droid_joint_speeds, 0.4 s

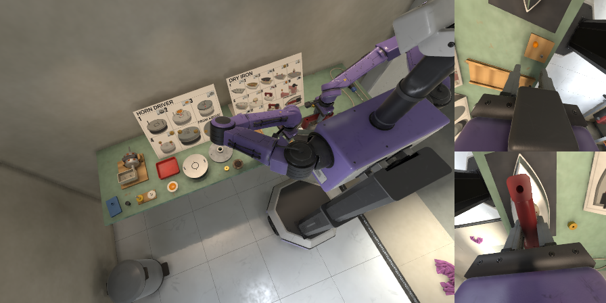R joints 97 40 54 128 54 73 -16, 332 -121 98, -1 0 -100, 100 -7 -1, 29. L joints 82 39 66 129 -90 -85 35, 305 95 85, 0 0 -100, -100 -10 0, 40. Torso joints 841. Base. Camera -103 511 1108, 42 -11 -90, -42 -90 -9

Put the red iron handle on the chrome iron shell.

[-0.02, -0.01, -0.01, -0.02, -0.01, -0.02, 0.00, 0.79, 0.00, 0.00, 0.00, -0.01, 0.01, 0.00, -0.01, 0.58, -0.001, 0.000, 0.000, 0.000]
